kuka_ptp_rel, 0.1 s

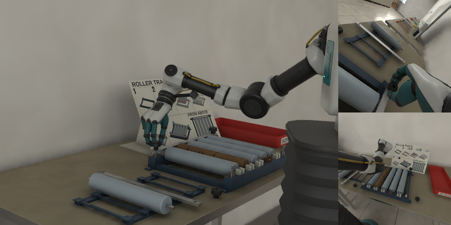R joints 39 30 64 59 -93 -68, 541 -380 91, 0 0 -100, 49 87 0, 22, tips 17 28 124, 24 65 125, 7 66 125, -10 43 56, -22 42 51. Torso joints 430. Base. Camera 327 1306 532, 10 -98 -19, -99 -11 5

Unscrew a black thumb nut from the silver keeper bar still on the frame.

PTP_REL {A1 0.16, A2 0.03, A3 -0.32, A4 0.23, A5 -0.17, A6 -0.72}
GRIP(7.3)
